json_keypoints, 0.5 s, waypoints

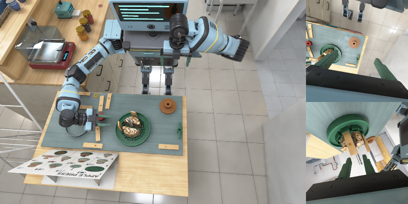R 581 -221 174, -18 84 -52, -98 -10 18, 34. L 345 123 395, 0 0 -100, 0 100 0, 110. Base. Camera 893 87 1051, -45 -7 -89, -8 100 -4
{"right": {"points": [602.0, -320.8, 236.0, 607.1, -218.0, 168.8, 554.5, -223.1, 178.4]}, "left": {"points": [344.8, 123.6, 515.3, 344.8, 188.4, 395.2, 344.8, 58.4, 395.5]}, "base": [0.0, 0.0, 0.000]}

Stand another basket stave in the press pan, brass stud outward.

{"right": {"points": [565.5, -414.4, 309.1, 564.0, -344.7, 206.1, 509.2, -328.8, 238.6]}, "left": {"points": [344.5, 123.5, 516.2, 344.5, 188.4, 396.2, 344.4, 58.4, 396.2]}, "base": [-0.2, 0.0, 0.000]}
